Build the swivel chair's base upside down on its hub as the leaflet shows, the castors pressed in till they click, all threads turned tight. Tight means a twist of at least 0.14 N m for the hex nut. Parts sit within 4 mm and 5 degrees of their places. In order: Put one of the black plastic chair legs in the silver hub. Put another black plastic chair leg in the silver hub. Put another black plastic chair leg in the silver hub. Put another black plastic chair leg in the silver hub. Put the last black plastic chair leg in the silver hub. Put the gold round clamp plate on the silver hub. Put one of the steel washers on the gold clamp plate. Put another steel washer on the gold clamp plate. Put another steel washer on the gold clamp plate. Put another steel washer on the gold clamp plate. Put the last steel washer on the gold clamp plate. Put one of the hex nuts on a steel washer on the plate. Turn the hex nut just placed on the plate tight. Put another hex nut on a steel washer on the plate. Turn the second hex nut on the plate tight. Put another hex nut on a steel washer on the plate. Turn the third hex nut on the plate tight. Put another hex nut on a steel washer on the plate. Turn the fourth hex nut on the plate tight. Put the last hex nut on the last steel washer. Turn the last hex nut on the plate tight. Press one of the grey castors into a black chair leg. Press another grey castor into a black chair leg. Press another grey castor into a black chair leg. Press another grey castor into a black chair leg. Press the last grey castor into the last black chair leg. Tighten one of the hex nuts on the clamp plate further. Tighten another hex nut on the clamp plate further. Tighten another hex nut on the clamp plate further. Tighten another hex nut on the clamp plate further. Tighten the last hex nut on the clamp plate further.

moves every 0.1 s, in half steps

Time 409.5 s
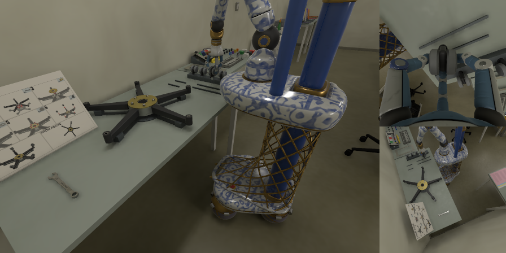C534 R533592538500600500500500600035t500469645i527516645m488507644e548463494

R413490432498530501500
R416488427498530501500
R423488422500530503500
R429488418501530502500
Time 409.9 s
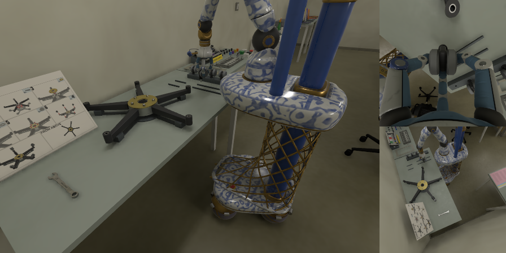C534 R517590525500600500519500598035t500469645i527516645m488507644e544463482

R438488409500530500500i458472466m537480464
R446488403498530501500
R455488399498530501500
R463490396498530501500
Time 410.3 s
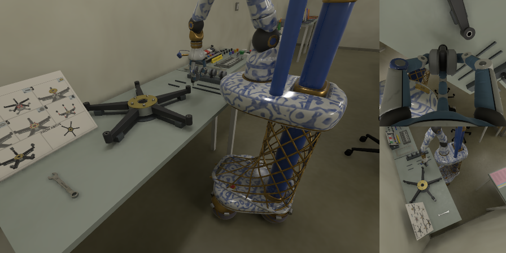C534 R505588502500600501542499591035t500469645i527516645m489507644e545462469

R472490395498530501500
R480488392498530501500
R488488390498530501500
R494490389498530501500e530496452
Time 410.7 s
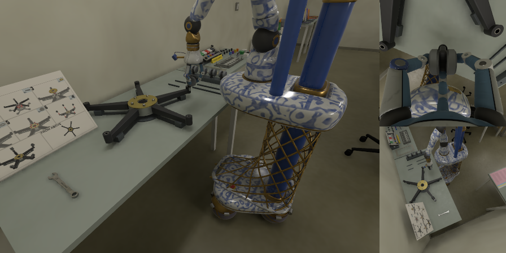C534 R501586479500600501561500579035t500469645i527516645m489507644e550461459

R497490389497530500500
R497490389497528500500
R498492391498528501500
R500494390498530501500
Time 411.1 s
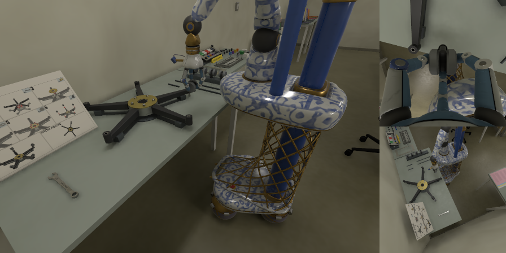C534 R500584455499600500576500565035t500469645i527516645m489507644e555461449

R497498389498530501500
R497504392499530498500
R497516406499526498500
R498526428498522501500
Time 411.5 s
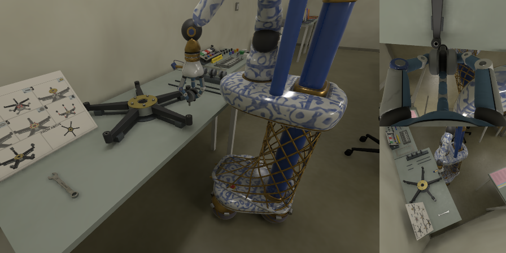C534 R500586434500600501588500548035t500469645i527516645m489507644e558465438

R498532460498514501500m537480465
R500530486
R499518498498502501500
hold
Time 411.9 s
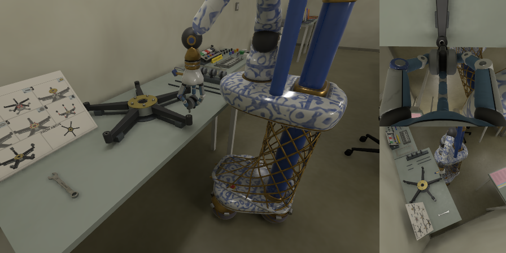C534 R500591430499600500590500544035t500469645i527516645m489507644e556469433

hold
R500500503
R500504500501500502500
R502508499502500503500
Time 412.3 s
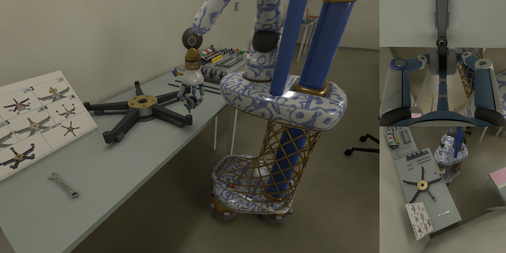C534 R500592430499600500590501544035t500469645i527516645m489507644e556469433

R500510497503502505500
R500510497503502505500i458472465m536480466
R500510497502500506500
R500510497502500506500
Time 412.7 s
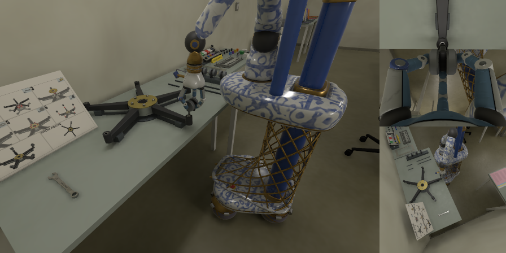C534 R500594430495600502590504543035t500469645i527516645m489507644e556470430

R499510498
R500510500
R500510500
R500510500
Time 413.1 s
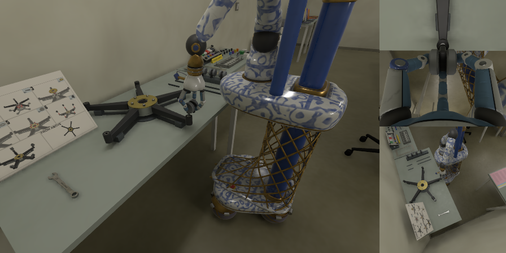C534 R500597430494600503590504543035t500469645i527516645m489507644e556471429

R500510500
R500510500
R501510502
R501510502
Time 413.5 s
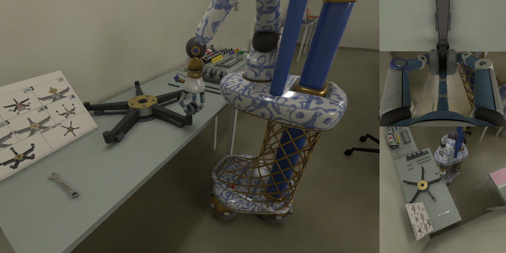C534 R500599430494600503590504543035t500469645i527516645m489507644e554472428

R500512500
R500512500
R500510500
R500510500m536480467
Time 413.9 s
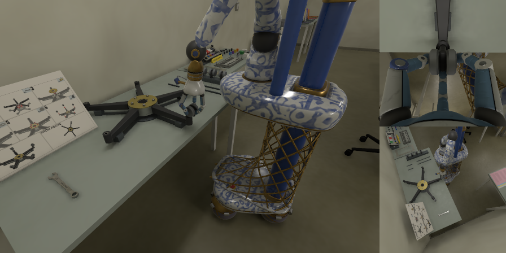C534 R500601430494600503590504543035t500469645i527516645m489507644e552473428

R500512500
R500516500
R500520500
R498522501502500499500i457475468m537478461
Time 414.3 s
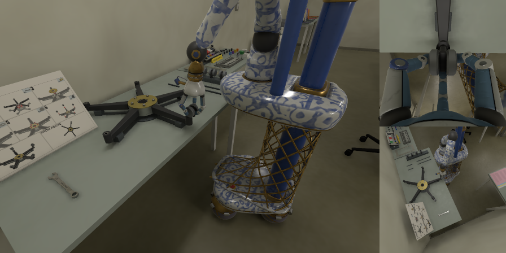C534 R500602429493600503590505543035t500469644i527516644m489507643e552473427

R498526501
R498530501
R498526504i459473469m535479466
R497500502500500500500
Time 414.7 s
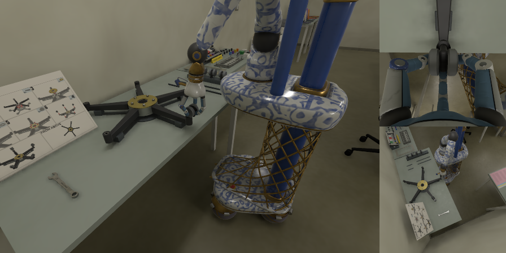C534 R500603429493600504590505543032t500470644i525518644m491506641e552474426

R497500502499500498500
hold
hold
hold
hold
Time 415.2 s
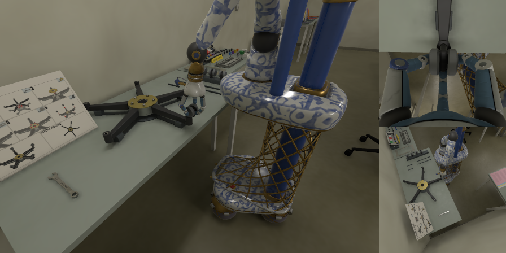C534 R500602429493600503590505544032t500470644i525518644m491506641e552474427

R497502507500504497500
R497500507
R496496505
R498494504
